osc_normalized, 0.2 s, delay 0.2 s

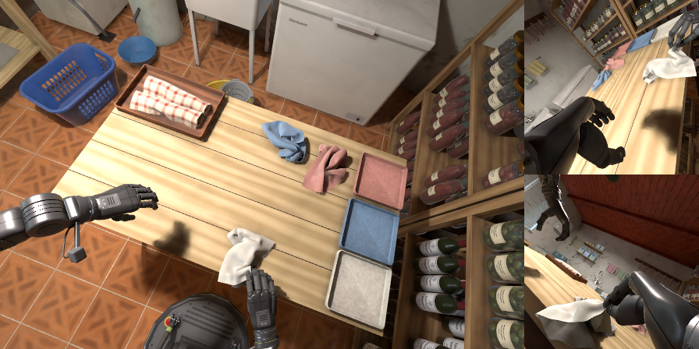R 405 -87 67, 71 41 -58, 50 28 82, 0, tips 11 46 123, 22 50 125, 4 55 126, -12 52 121, -27 50 109. L 454 266 134, 13 -10 -99, -74 65 -17, 52, tips 15 -13 124, 21 -80 125, 4 -81 125, -13 -81 122, -28 -83 109. Base. Camera 385 -48 858, 39 5 -92, 34 -93 9

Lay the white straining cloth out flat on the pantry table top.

[0.063, -0.011, 0.086, -0.038, 0.082, -0.028, 0.99, 0.000, 0.000, 0.000, 0.000, 0.000, 0.000, 0.000, 0.000, 0.000, 0.000, 0.000, 0.000, 0.000, 0.000, 0.000, 0.000, 0.000, 0.000, 0.000, 0.000, 0.000, -0.09, 0.000, 0.000, 0.000, 0.000, 0.000, 0.000, 0.000, 0.000, 0.000, 0.000, 0.000, 0.000, 0.000, 0.000, 0.000, 0.000, 0.000, 0.000]
